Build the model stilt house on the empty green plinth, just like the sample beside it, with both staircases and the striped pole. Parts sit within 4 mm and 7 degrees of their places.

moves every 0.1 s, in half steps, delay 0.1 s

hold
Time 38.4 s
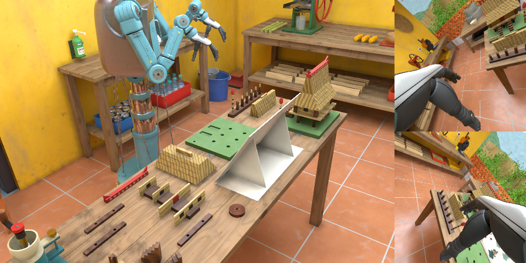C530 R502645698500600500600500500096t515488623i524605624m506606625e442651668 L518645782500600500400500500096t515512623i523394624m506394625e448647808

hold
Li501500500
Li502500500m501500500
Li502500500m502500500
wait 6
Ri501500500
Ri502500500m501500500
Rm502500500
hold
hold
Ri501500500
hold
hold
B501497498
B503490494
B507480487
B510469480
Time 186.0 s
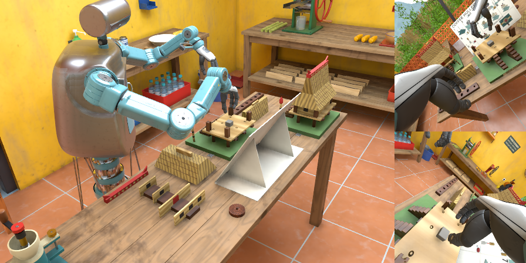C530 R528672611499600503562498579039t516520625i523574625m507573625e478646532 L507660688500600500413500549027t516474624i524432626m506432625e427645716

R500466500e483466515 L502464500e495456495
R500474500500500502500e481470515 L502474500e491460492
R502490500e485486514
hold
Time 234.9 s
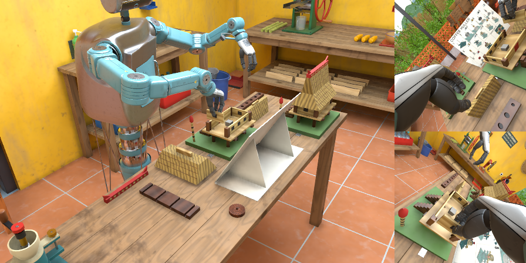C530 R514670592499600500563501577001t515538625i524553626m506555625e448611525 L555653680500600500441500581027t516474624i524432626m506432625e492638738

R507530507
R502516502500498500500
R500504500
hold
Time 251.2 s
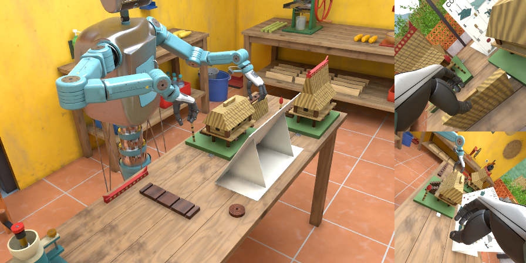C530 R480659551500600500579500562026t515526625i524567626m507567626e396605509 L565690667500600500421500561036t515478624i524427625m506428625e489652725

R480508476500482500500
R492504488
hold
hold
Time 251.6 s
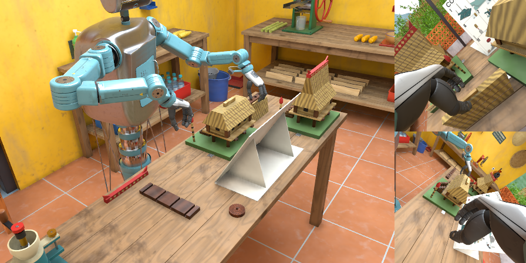C530 R478660548500600500573500568026t515526625i524567626m507567626e394605510 L565690667500600500421500561036t515478624i524427625m506428625e489652725

R500500500
hold
L500512498
L500536498
L498550498t500496500i500505500m500505500
L501546496
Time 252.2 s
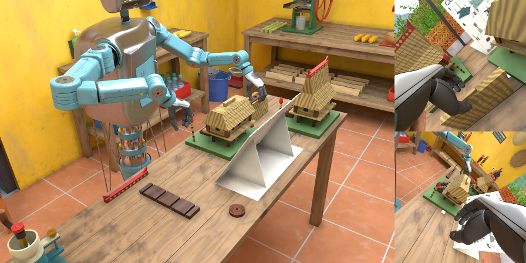C530 R478660548500600500574500568026t515526625i524567626m507567626e394605510 L565694667500600500421500561035t515478624i524427625m506428625e488653724

L500530498i500505500m500505500
L500516500t499497500i500505500m500505500
Lt499497500i500505500m500505500
Li500505500m500505500
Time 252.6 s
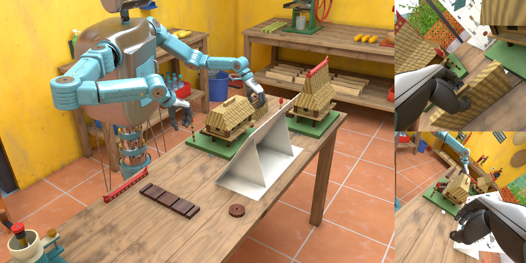C530 R478660548500600500574500568026t515526625i524567626m507567626e394605510 L565700667500600500421500561024t515474624i524434625m506435625e488654723

Lt500502500i500503500m500499500
Lt501494499i500502499m500502499
Lt501486497i499505498m500505497
Lt502481495i499507498m500508497
Li499508498m500508497
L500494500i499509497m500509497
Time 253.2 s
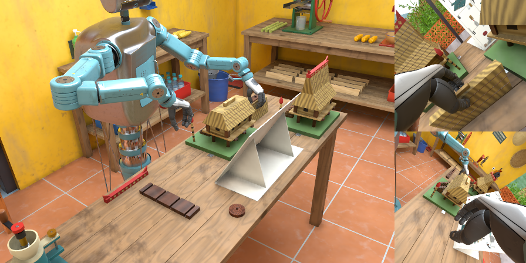C530 R478660548500600500574500568026t515526625i524567626m507567626e394605510 L565700667500600500421500561020t515472624i524437625m506437625e488654723

L500472500
L502442500m499509497
L502414500t502483495
L500396500
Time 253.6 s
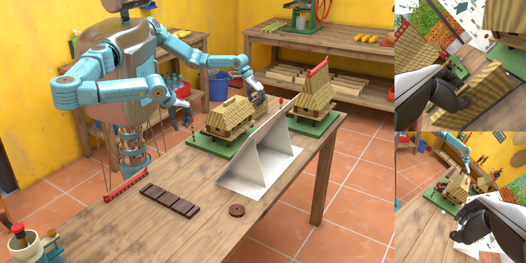C530 R478660548500600500574500568026t515526625i524567626m507567626e394605510 L565692667500600500421500561019t515472624i524437625m507437625e490652724

L496388497
L495388493
L494390491
L490392488
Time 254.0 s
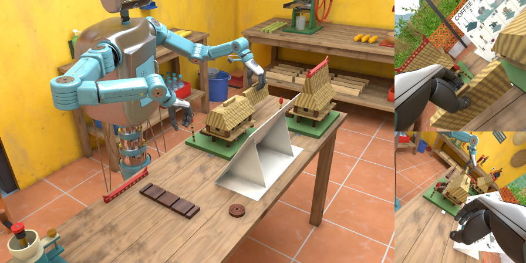C530 R478660548500600500574500568026t515526625i524567626m507567626e394605510 L565669666500600500421500561019t515472624i524437625m506437625e495644725

L487396483
L484402475
L476408461
L467418447
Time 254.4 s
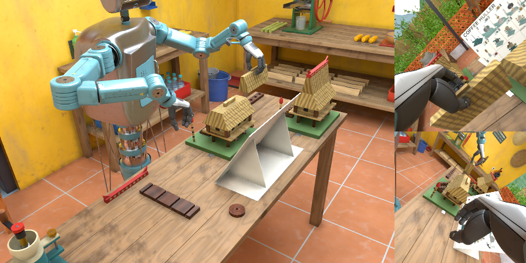C530 R478660548500600500574500568026t515526625i524567626m507567626e394605510 L562648662500600500421500561019t515472624i524437625m506437625e501636720

L454446427
L446476413
L443492409
L443496409
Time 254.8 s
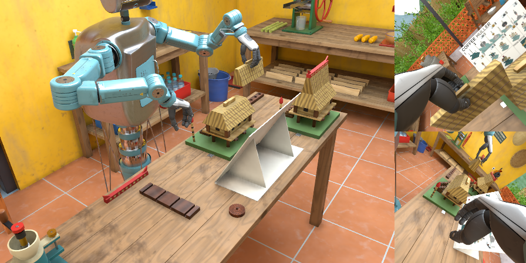C530 R478660548500600500574500568026t515526625i524567626m507567626e394605510 L552638646500600500421500561019t515472624i524437625m506438625e504634710

L441500410
L441502410
L439500410
L438500412e502488441
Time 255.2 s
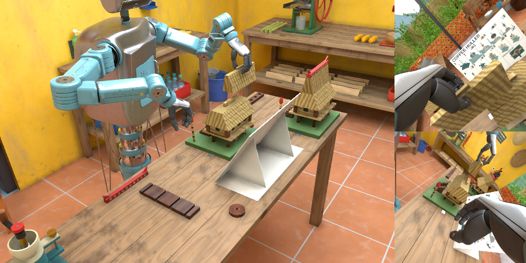C530 R478660548500600500574500568026t515526625i524567626m507567626e394605510 L539638628500600500421500561019t515472624i524437625m506438625e505634696

L445510419e507478461
L457522434e508476477
L475530459e505482495
L489528482e504490511
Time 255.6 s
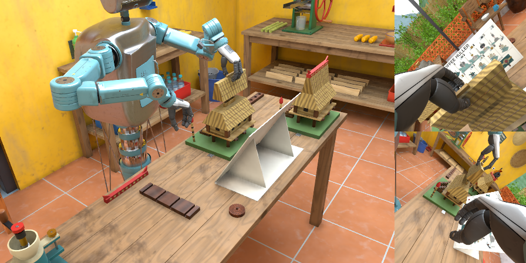C530 R478660548500600500574500568026t515526625i524567626m507567626e394606510 L529642612500600501421500561019t515472624i524437625m506438625e506630690

L498518498e504496513
hold
L500500500
hold
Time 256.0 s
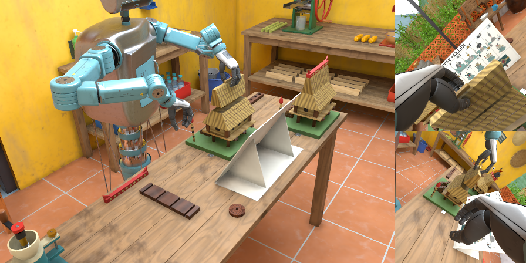C530 R478660548500600500574500568026t515526625i524567626m507567626e394606510 L528645611500600500421500561019t515472624i524438625m506438625e506629691

hold
L500500498
L503500496502500498500
L503504496503500496500
L500506498
